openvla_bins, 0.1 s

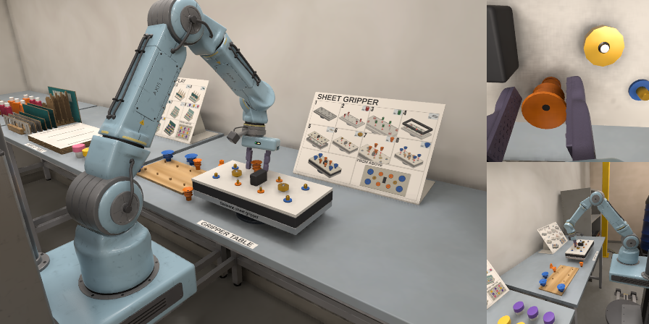R 21 9 1068, -9 98 18, -90 -16 41, 42. Base. Camera 1370, -4 -93 -37

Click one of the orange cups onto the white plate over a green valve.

128 120 125 128 128 128 168 128 128 128
